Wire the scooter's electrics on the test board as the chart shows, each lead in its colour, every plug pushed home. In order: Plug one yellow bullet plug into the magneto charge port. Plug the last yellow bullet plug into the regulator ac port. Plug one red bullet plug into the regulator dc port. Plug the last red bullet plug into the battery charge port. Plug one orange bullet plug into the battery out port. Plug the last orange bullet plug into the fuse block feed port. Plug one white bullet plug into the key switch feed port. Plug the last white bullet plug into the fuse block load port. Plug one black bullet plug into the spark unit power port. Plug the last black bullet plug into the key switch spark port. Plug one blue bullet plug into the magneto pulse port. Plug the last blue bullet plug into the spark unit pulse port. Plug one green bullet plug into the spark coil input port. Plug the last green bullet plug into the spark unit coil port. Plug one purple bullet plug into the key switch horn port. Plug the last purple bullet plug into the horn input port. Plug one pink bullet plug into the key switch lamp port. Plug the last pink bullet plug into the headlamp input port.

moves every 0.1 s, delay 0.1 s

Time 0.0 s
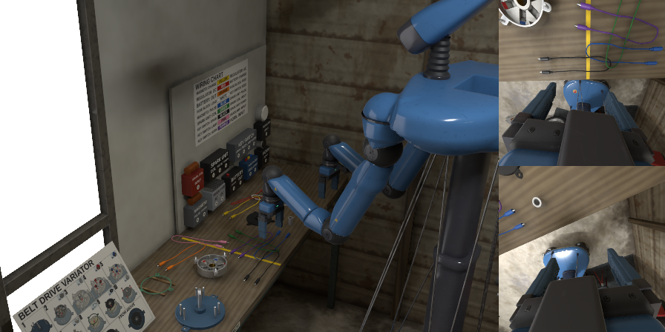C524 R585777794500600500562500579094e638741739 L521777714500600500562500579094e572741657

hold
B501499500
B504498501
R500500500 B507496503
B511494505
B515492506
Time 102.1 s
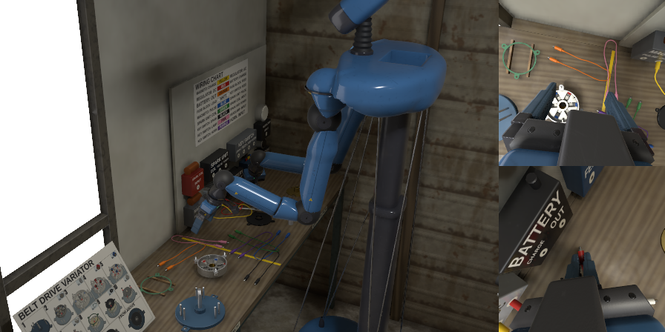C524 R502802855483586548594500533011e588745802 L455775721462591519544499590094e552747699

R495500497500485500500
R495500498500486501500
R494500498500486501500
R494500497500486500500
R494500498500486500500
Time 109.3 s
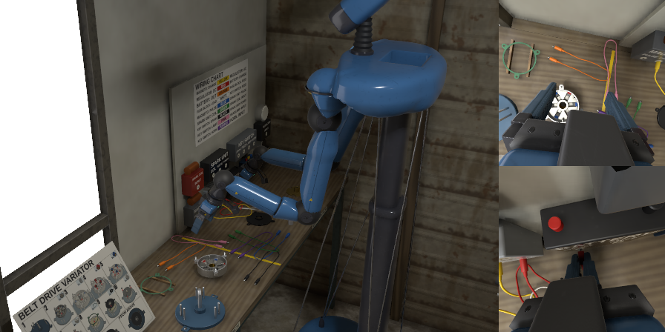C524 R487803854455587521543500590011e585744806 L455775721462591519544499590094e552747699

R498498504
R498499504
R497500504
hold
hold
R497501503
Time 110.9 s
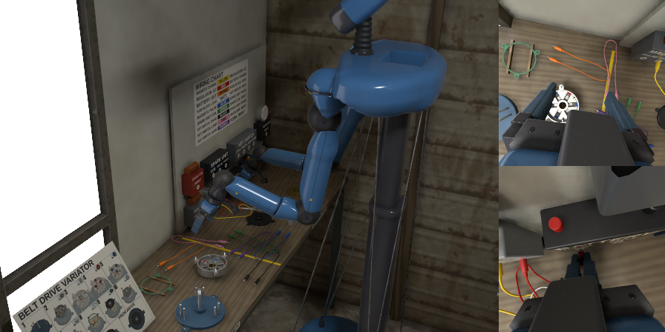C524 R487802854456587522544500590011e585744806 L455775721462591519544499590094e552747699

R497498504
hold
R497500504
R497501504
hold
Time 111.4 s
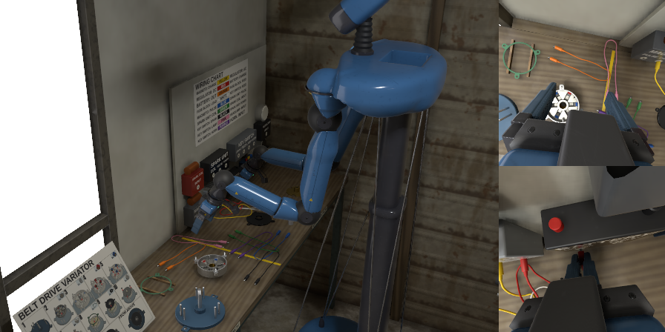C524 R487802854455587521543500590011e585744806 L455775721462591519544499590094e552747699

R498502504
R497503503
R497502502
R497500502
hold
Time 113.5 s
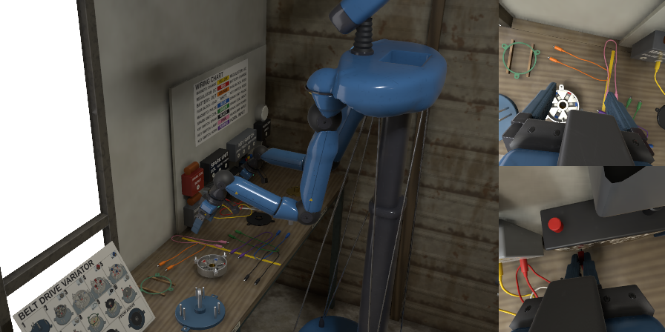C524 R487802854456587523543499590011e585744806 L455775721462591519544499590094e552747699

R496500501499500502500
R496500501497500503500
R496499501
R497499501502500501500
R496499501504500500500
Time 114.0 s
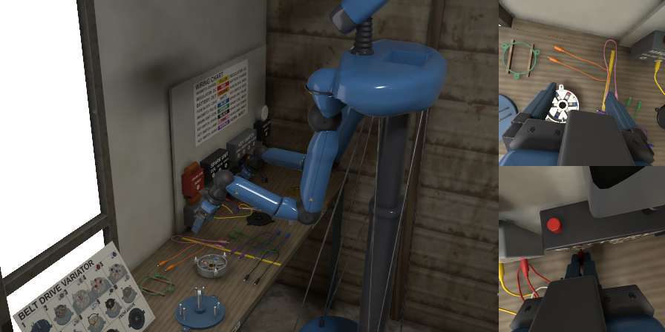C524 R487803854455586521544501590011e585744806 L455775721462591519544499590094e552747699

R496499502
R496499501499500501500
R497499501497500502500
R497499502
R497499502501500501500
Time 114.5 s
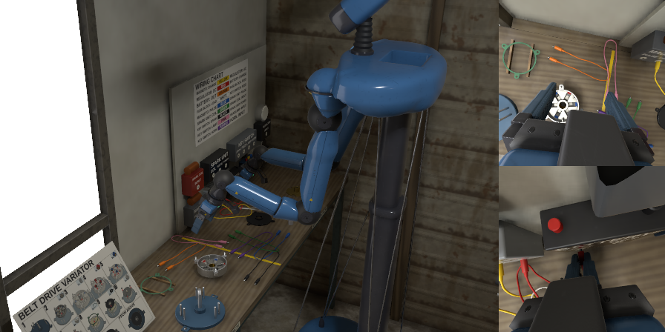C524 R487803854455587520544502590011e585744807 L455775721462591519544499590094e552747699

R497500503503500500500
R497500502503500500500
R497501502501500501500
R496501502498500502500
R497501502497500502500
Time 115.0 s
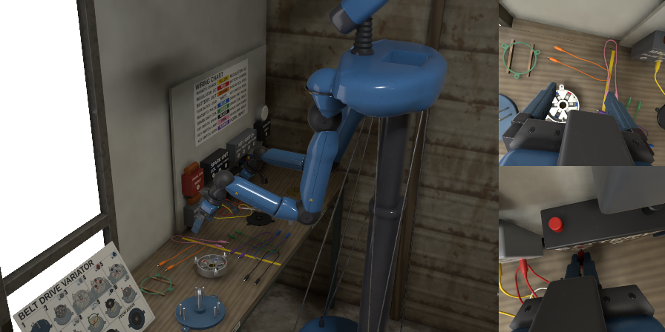C524 R487803854454586521544501590011e585744806 L455775721462591519544499590094e552747699

R497501502500500501500
R496502501503500499500
R496501501504500499500
R497500501501500500500
R497499500498500502500
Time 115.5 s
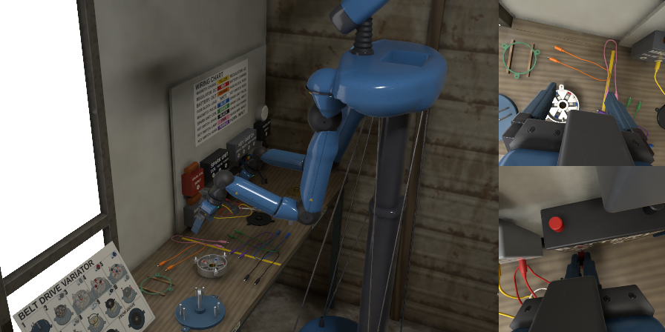C524 R487803854455586523544499590011e585744806 L455775721462591519544499590094e552747699

R496498500497500502500
hold
R497497501502500500500
R497497502503500500500
R496498502503499500500
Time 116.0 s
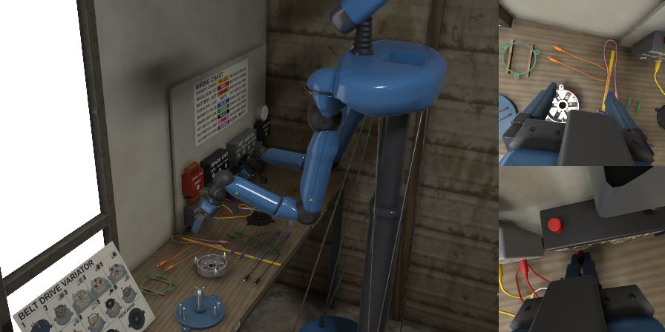C524 R487803854456587522544499590011e585744806 L455775721462591519544499590094e552747699

hold
R496498502502500501500
R496499502502500501500
R497498503502500501500
R497497503
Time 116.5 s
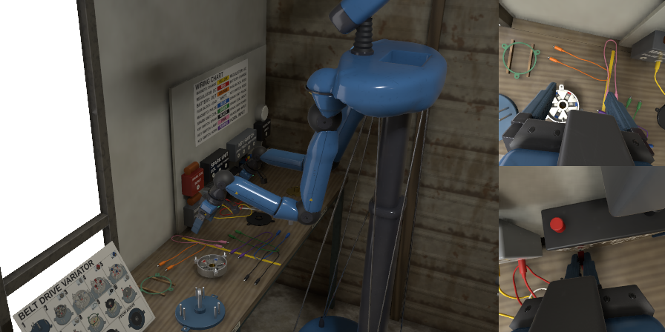C524 R487803854456587524544497590011e584744806 L455775721462591519544499590094e552747699

R497497503499500502500
R497497504498500503500
hold
R498498505502501501500
R498499505504501500500
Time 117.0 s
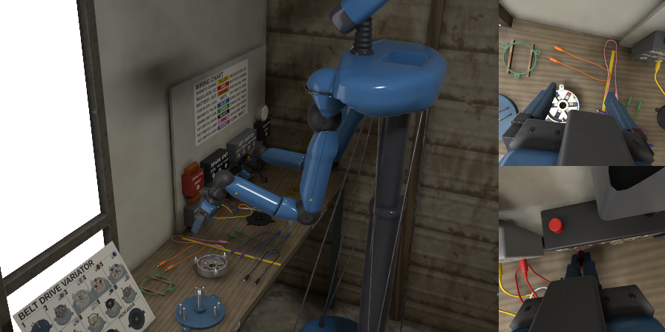C524 R487802854456587522543499590011e584744806 L455775721462591519544499590094e552747699

R498499504504501500500
R497499504501501501500
R498500504498500502500
R498500505498500502500
R498500504501501501500
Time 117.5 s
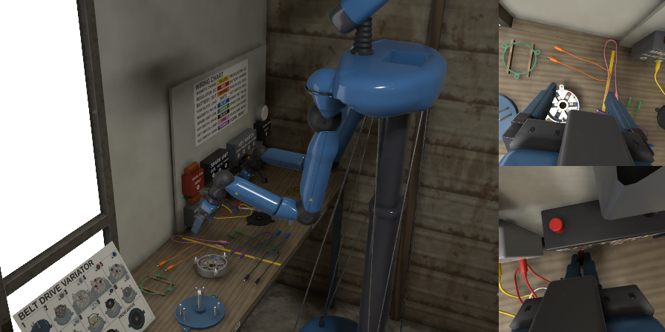C524 R487802854455587521542500591011e585744807 L455775721462591519544499590094e552747699

R498500504504501499500
hold
R498500503501501501500
R497500503500501501500
hold
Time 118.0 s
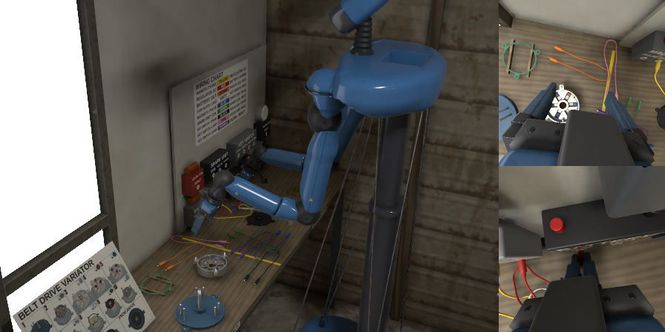C524 R487802854456586524543497590011e585744806 L455775721462591519544499590094e552747699

hold
R498500503
R497500502499501502500
R497501502497501502500
R497500502498500502500
R498500502500500501500
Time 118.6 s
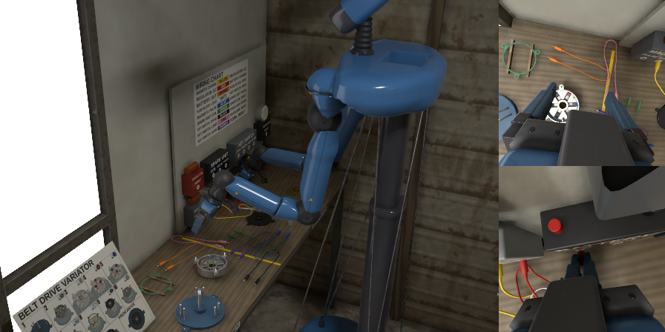C524 R487803854454586521543501590011e585744807 L455775721462591519544499590094e552747699

R497501502502500500500
hold
R497500502
hold
hold
R497500502502500500500
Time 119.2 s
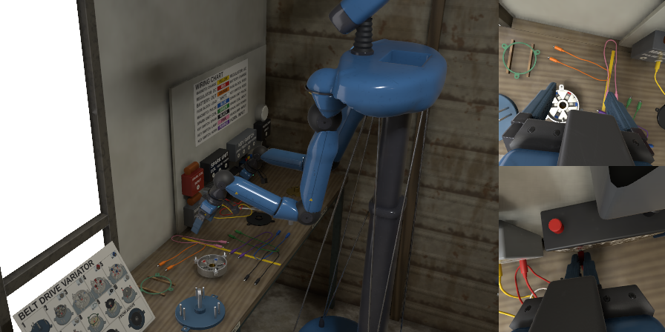C524 R487803854455586522543499590011e585744806 L455775721462591519544499590094e552747699

R497500502503500499500
R497500502501500500500
R497500501498500502500
hold
hold
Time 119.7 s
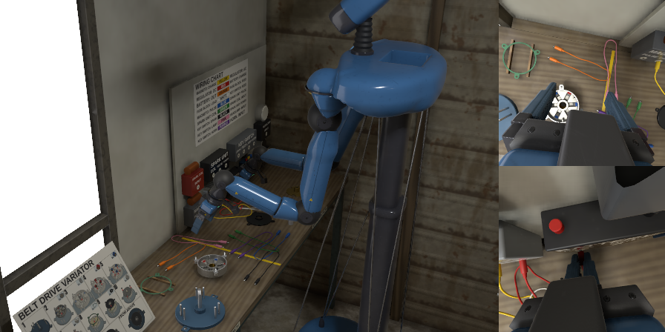C524 R487803854455586522543499590011e585744806 L455775721462591519544499590094e552747699

R497500502
hold
hold
hold
R497500502501500500500
R498500503503500499500
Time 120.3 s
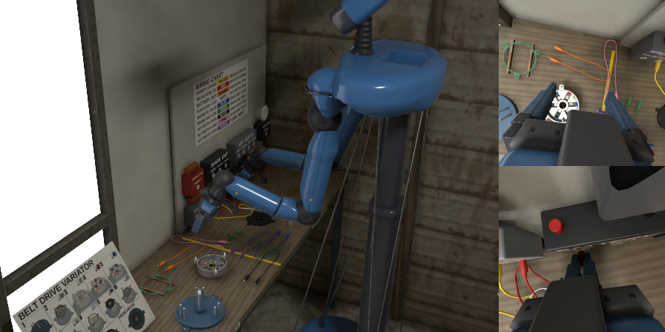C524 R487803854455587522543499590011e584744807 L455775721462591519544499590094e552747699

R498501503504500499500
R497501502502501500500
R497501502499501502500
R498502503497500502500
R498502502
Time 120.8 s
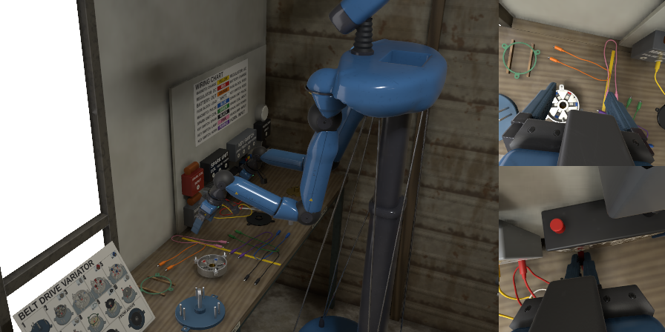C524 R487803854455586523543499590011e584744806 L455775721462591519544499590094e552747699

R497501502502500500500
R497502502504500499500
hold
R498500502499500501500
R497500501497500502500
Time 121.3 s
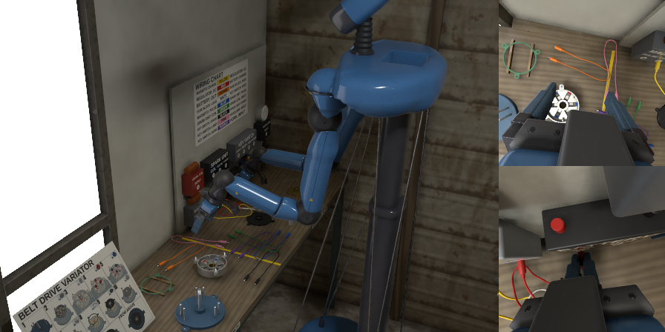C524 R487803854455586524543497590011e585744806 L455775721462591519544499590094e552747699

hold
R497500503501500500500
R498499503503500499500
R498499502503501499500
R498499503501501501500
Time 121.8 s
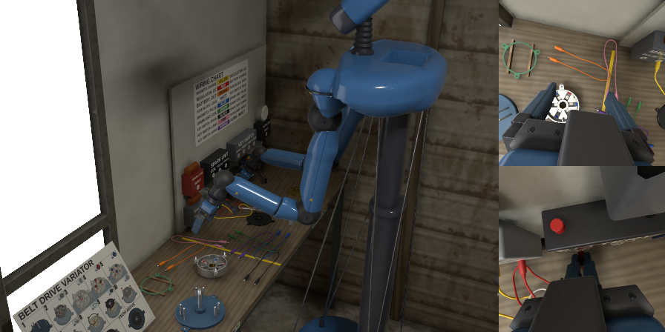C524 R487803854457587525544496590011e584744806 L455775721462591519544499590094e552747699

R497499503498500502500
R497499503498500502500
R497499502
hold
hold
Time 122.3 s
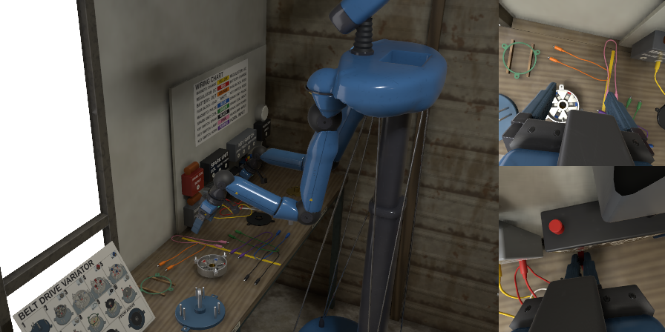C524 R487803854455587523543499590011e584744807 L455775721462591519544499590094e552747699

R497499502500500501500
hold
R498500503502500501500
R498500504504500500500
hold
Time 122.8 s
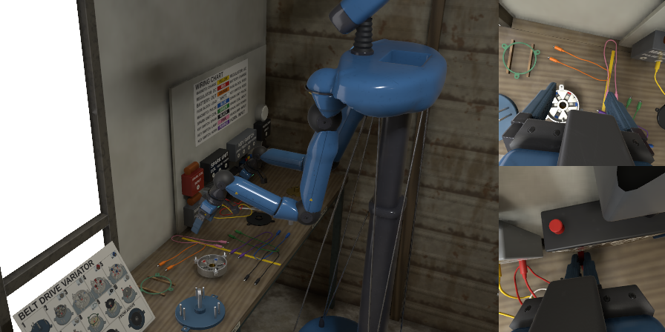C524 R487803854456586524543497590011e584744806 L455775721462591519544499590094e552747699

R497501503
R497501502498501502500
hold
hold
R497502502502500499500
